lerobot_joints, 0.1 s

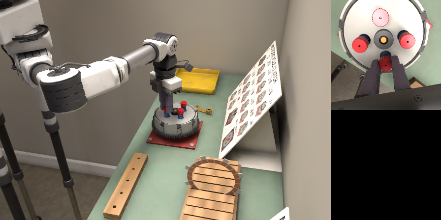R joints 49 99 -86 120 -80 89 18, 648 83 117, 0 -1 -100, 80 -61 0, 20. Torso joints 642. Base. Camera 895 -813 685, -23 82 -53, 97 25 -3
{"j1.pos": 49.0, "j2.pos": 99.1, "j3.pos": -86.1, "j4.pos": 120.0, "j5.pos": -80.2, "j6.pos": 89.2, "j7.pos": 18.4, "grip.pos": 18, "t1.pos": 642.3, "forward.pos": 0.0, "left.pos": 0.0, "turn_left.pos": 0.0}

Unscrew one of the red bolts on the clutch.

{"j1.pos": 48.7, "j2.pos": 96.9, "j3.pos": -84.9, "j4.pos": 119.7, "j5.pos": -81.4, "j6.pos": 90.9, "j7.pos": -10.8, "grip.pos": 0, "t1.pos": 642.4, "forward.pos": 0.0, "left.pos": 0.1, "turn_left.pos": 0.0}
